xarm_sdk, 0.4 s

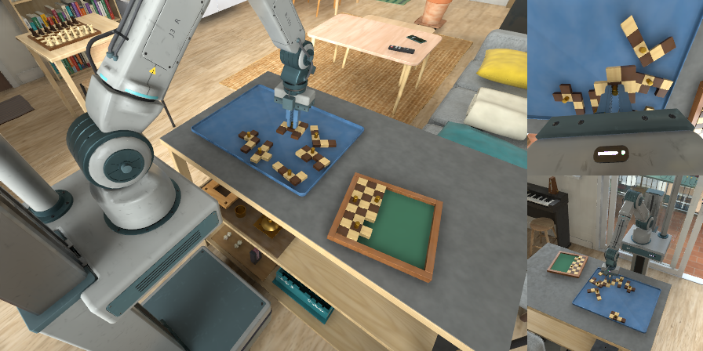R 555 -55 94, 0 0 -100, 16 -99 0, 11. Base. Camera -40 -448 637, 50 44 -74, 64 -77 -3
arm.set_servo_cartesian([554.5, -55.4, 93.5, 179.9, -0.2, 8.9])
arm.set_gripper_position(81)
base.move(0.0, 0.0, 0.0)

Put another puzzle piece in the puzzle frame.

arm.set_servo_cartesian([520.4, -134.4, 93.5, 180.0, 0.2, -9.4])
arm.set_gripper_position(4)
